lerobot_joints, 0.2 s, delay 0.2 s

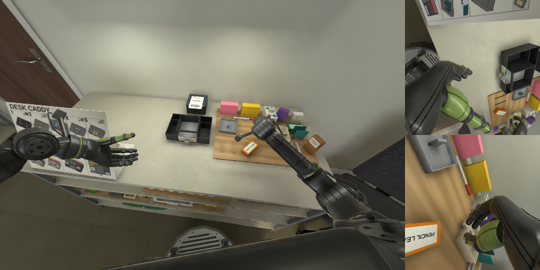R joints 23 39 -29 103 -2 -83 23, 519 -374 73, 2 -55 -84, 100 -7 7, 14, tips 15 33 124, 23 62 125, 6 62 125, -10 40 66, -21 39 59. L joints 53 77 -61 122 96 -51 137, 427 191 206, 28 -93 -24, -11 -28 95, 96, tips 15 12 123, 21 -106 124, 4 -106 125, -13 -107 122, -28 -104 102. Torso joints 451. Base. Head -8 50. Camera 98 -10 616, 63 -9 -77, -14 -99 0
{"right_j1.pos": 23.1, "right_j2.pos": 39.1, "right_j3.pos": -28.8, "right_j4.pos": 103.3, "right_j5.pos": -1.6, "right_j6.pos": -82.8, "right_j7.pos": 22.7, "right_grip.pos": 14, "right_thumb_x.pos": 15.2, "right_thumb_y.pos": 33.1, "right_thumb_z.pos": 123.7, "right_index_x.pos": 23.1, "right_index_y.pos": 61.7, "right_index_z.pos": 124.7, "right_middle_x.pos": 6.3, "right_middle_y.pos": 61.5, "right_middle_z.pos": 124.7, "right_ring_x.pos": -9.9, "right_ring_y.pos": 40.4, "right_ring_z.pos": 65.5, "right_little_x.pos": -21.2, "right_little_y.pos": 39.3, "right_little_z.pos": 59.3, "left_j1.pos": 53.0, "left_j2.pos": 76.7, "left_j3.pos": -60.9, "left_j4.pos": 121.6, "left_j5.pos": 96.1, "left_j6.pos": -51.1, "left_j7.pos": 137.3, "left_grip.pos": 100, "left_thumb_x.pos": 15.0, "left_thumb_y.pos": 12.0, "left_thumb_z.pos": 123.1, "left_index_x.pos": 21.1, "left_index_y.pos": -105.7, "left_index_z.pos": 124.2, "left_middle_x.pos": 4.0, "left_middle_y.pos": -106.2, "left_middle_z.pos": 125.3, "left_ring_x.pos": -12.6, "left_ring_y.pos": -106.9, "left_ring_z.pos": 121.5, "left_little_x.pos": -28.1, "left_little_y.pos": -104.4, "left_little_z.pos": 102.2, "t1.pos": 451.4, "forward.pos": 0.0, "left.pos": 0.0, "turn_left.pos": 0.0, "pan.pos": -8.0, "tilt.pos": 50.1}

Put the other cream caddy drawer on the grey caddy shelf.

{"right_j1.pos": 30.3, "right_j2.pos": 38.4, "right_j3.pos": -22.7, "right_j4.pos": 86.1, "right_j5.pos": 4.6, "right_j6.pos": -81.7, "right_j7.pos": 22.6, "right_grip.pos": 18, "right_thumb_x.pos": 14.8, "right_thumb_y.pos": 30.6, "right_thumb_z.pos": 124.7, "right_index_x.pos": 23.3, "right_index_y.pos": 63.4, "right_index_z.pos": 125.5, "right_middle_x.pos": 6.3, "right_middle_y.pos": 63.0, "right_middle_z.pos": 125.4, "right_ring_x.pos": -10.0, "right_ring_y.pos": 40.0, "right_ring_z.pos": 65.9, "right_little_x.pos": -21.0, "right_little_y.pos": 39.3, "right_little_z.pos": 60.2, "left_j1.pos": 52.9, "left_j2.pos": 76.8, "left_j3.pos": -60.9, "left_j4.pos": 121.6, "left_j5.pos": 96.1, "left_j6.pos": -50.8, "left_j7.pos": 137.2, "left_grip.pos": 100, "left_thumb_x.pos": 15.0, "left_thumb_y.pos": 12.0, "left_thumb_z.pos": 123.1, "left_index_x.pos": 21.1, "left_index_y.pos": -105.6, "left_index_z.pos": 124.2, "left_middle_x.pos": 4.0, "left_middle_y.pos": -106.2, "left_middle_z.pos": 125.3, "left_ring_x.pos": -12.6, "left_ring_y.pos": -106.9, "left_ring_z.pos": 121.5, "left_little_x.pos": -28.1, "left_little_y.pos": -104.4, "left_little_z.pos": 102.2, "t1.pos": 452.7, "forward.pos": 0.0, "left.pos": -0.1, "turn_left.pos": 0.0, "pan.pos": -7.9, "tilt.pos": 49.9}
